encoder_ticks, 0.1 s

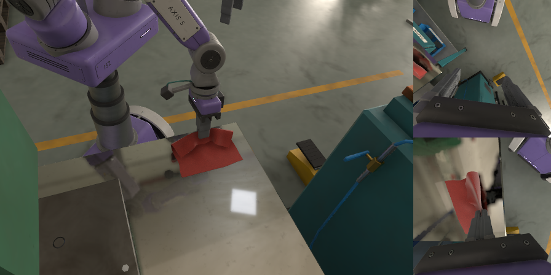R joints 0 44 0 102 -47 37 -7, 501 -193 50, 11 -11 -99, -70 70 -16, 2. L joints -19 22 -8 106 -20 58 23, 429 135 219, 0 0 -100, 0 100 0, 94. Torso joints 271. Camera 656 -646 607, -19 61 -77, 91 41 10
2047,2551,2044,3204,1510,2469,1966,2,1832,2299,1957,3257,1822,2704,2310,94,271

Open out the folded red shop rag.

1890,2569,1904,3305,1335,2363,2227,0,1832,2298,1957,3257,1823,2704,2309,94,271
